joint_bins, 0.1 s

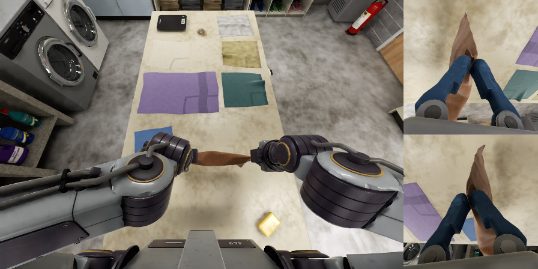R joints 158 36 60 131 66 -39 -89, 300 -168 1083, 18 0 -98, -98 -1 -18, 2. L joints 157 12 64 120 50 -43 -70, 298 55 1084, 17 0 -99, 99 1 17, 1. Torso joints 463. Base. Head 0 69. Camera 216 0 1480, 36 0 -93, 0 -100 0

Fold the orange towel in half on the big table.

122 126 124 122 126 131 123 0 123 126 123 123 127 130 123 0 128 128 128 128 128 128
